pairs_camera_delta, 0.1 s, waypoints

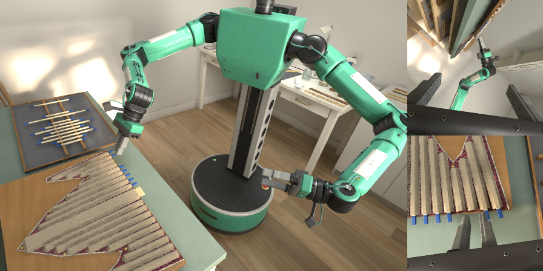R -303 50 836, -43 88 20, -69 -47 56, 16. L 190 128 718, -93 -20 30, -20 -40 -90, 110. Base. Camera 628, 8 -81 -57

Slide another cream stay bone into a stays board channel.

R: position x=-37 y=-26 z=+30 rotation rx=-0.1 ry=-0.3 rz=-0.8 | L: position x=+0 y=+0 z=+0 | base forward=-1 left=+0 turn_left=+0.0
